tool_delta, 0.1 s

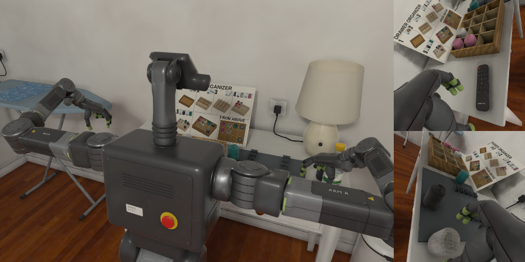R 400 636 767, -16 98 9, -61 -18 77, 75, tips 14 2 125, 24 92 126, 6 91 125, -10 40 66, -21 39 59. L -475 571 1115, 0 100 0, -95 0 -30, 61, tips 15 -9 125, 24 -85 126, 6 -85 126, -10 -40 66, -21 -39 60. Camera 738, -2 48 88, 100 4 0

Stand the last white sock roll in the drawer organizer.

R499502511500500500499t500500500i500500500m500500500r500500500l499500499 L500500500500500500501t500501500i500501500m500500500r500500500l500500499
